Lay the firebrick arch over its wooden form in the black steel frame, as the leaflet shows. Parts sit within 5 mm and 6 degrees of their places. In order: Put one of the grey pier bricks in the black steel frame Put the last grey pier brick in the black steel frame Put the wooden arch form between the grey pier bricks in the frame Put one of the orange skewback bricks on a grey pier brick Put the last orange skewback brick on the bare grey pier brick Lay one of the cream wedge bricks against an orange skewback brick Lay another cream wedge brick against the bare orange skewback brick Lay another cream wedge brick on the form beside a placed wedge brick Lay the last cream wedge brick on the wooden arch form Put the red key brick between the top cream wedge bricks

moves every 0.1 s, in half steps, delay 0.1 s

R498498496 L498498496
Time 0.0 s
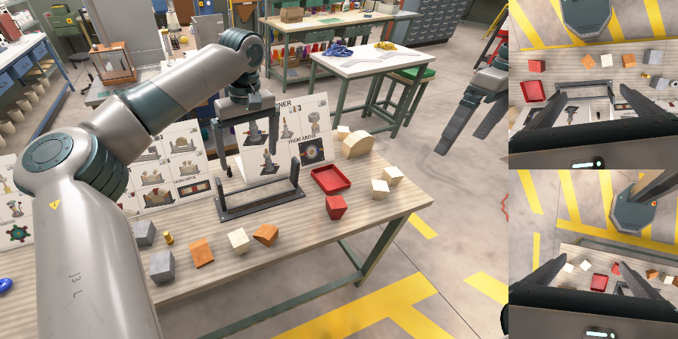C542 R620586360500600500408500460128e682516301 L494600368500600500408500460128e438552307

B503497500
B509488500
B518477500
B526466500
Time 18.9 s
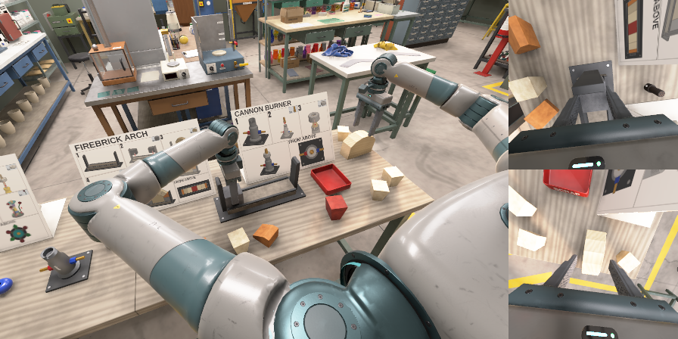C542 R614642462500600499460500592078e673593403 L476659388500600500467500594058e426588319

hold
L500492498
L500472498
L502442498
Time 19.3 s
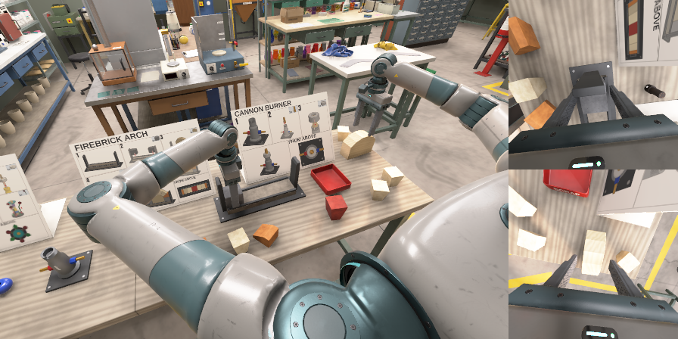C542 R614642462500600500460500592078e673593403 L475660388500600500467500594080e425588319

L500408498
L500382496500498500500
L498370498502488500500
L494376494500478500500e502434504
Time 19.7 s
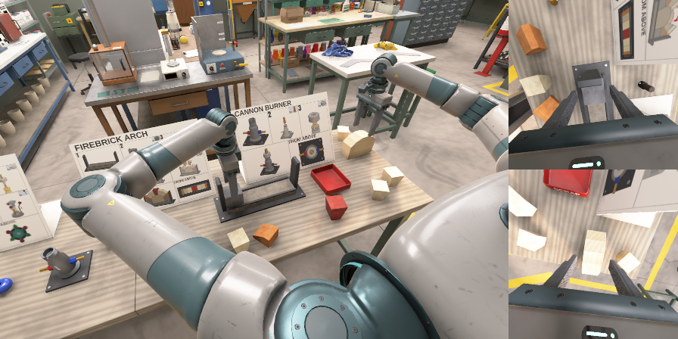C542 R614642462500600499460500592078e673593403 L475648388500600500466500594080e425582319

L482392490500470500500e498440496
L466412482498466500500
L448436474500466500500
L428458465500464500500
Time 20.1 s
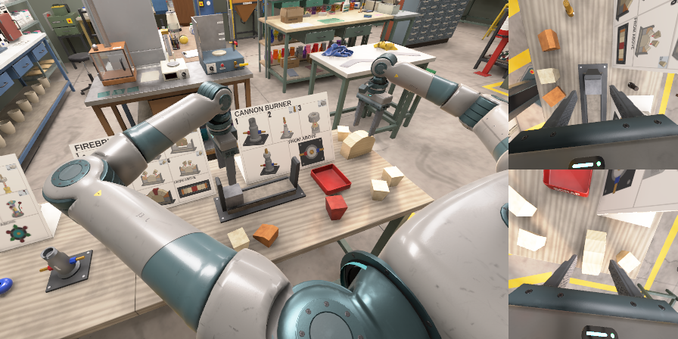C542 R614642462500600499460500592078e673593403 L472629387500600500452500588080e423571316

L412482457500460500500
L398502453500456500500
L388520449500452500500
L384534447500450500500e463514414
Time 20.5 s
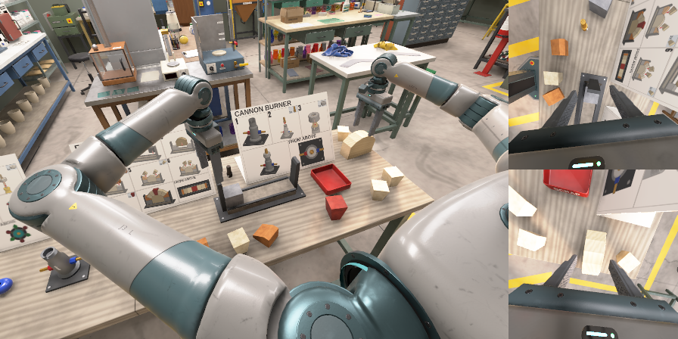C542 R614642462500600499460500592078e673593403 L461625382500600500436500577080e419571308

L384542445500450500500e467520416
L388548445500450500500e471522418
L390550447500448500500e477524426
L392552449500448502500
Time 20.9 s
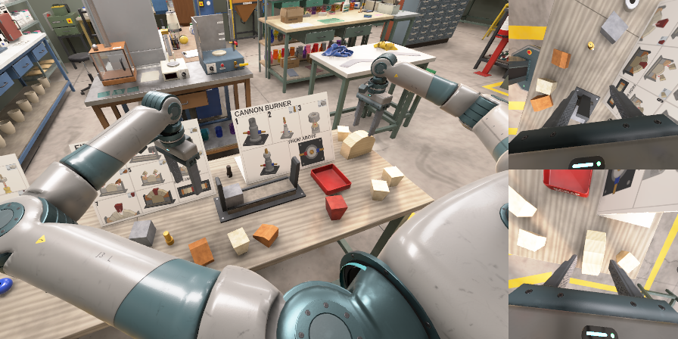C542 R614642462500600500460500592078e673593403 L440633373500600500416500554080e412575290

L392554449500448502500
L392556449500450502500
L390556449500450500500
L390556451500450500500
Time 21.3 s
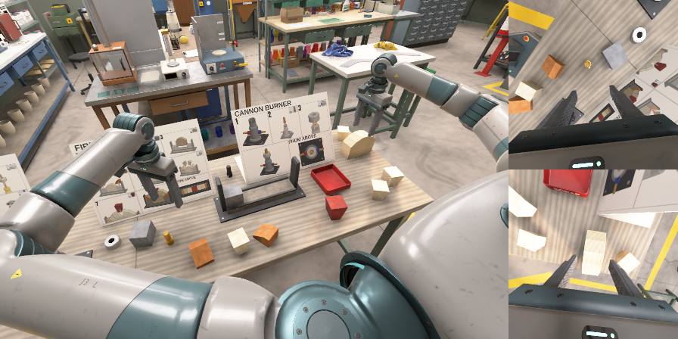C542 R614642462500600500460500592078e673593403 L425640366500600500405500531080e410577282

L392556451500450500500
L404552455500454502500
L426546463500462502500
L450534476500472502500
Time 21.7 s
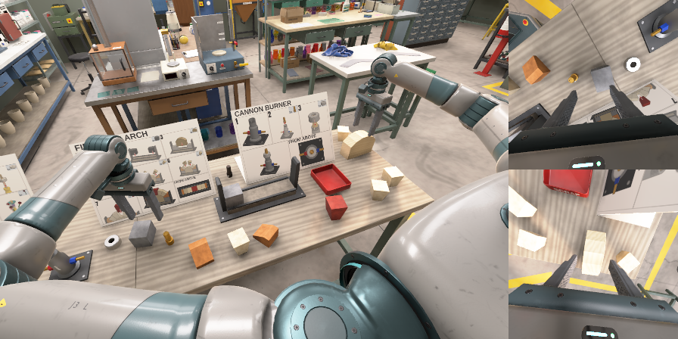C542 R614642462500600500460500592078e673593403 L407651358501600500400501501080e408582272

L476522486e500504494
Le500498502
hold
hold
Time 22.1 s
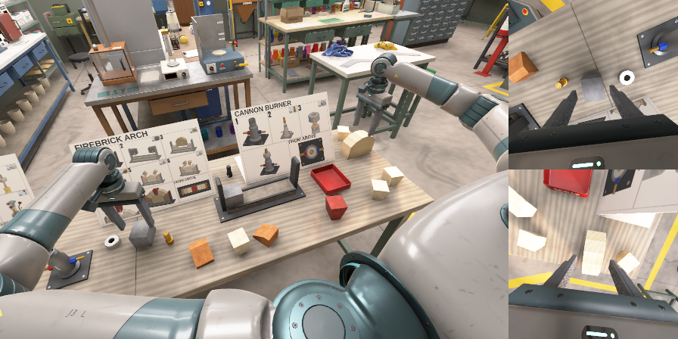C542 R614642462500600500460500592078e673593403 L402655356500600500400500492080e408582270

hold
L500512498
L500528500
L502544500
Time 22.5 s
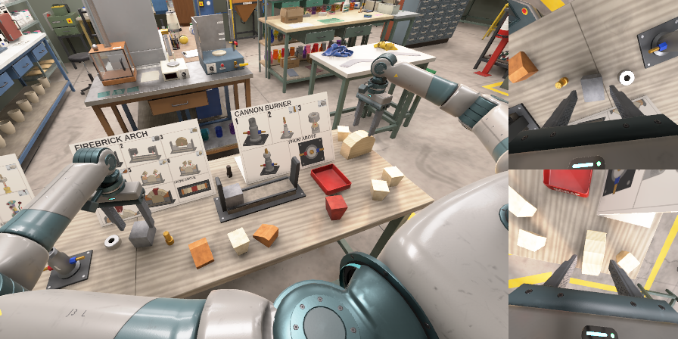C542 R614642462500600500460500592078e673593403 L402655356500600500400500492080e408582270

L502552500
L502550500
L502542498
L502528498
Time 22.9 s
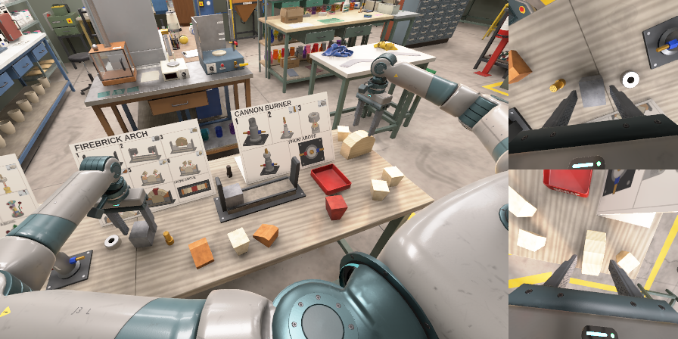C542 R614642462500600500460500592078e673593403 L402664356500600500400500492080e409586271

L500516498
hold
hold
L502498498
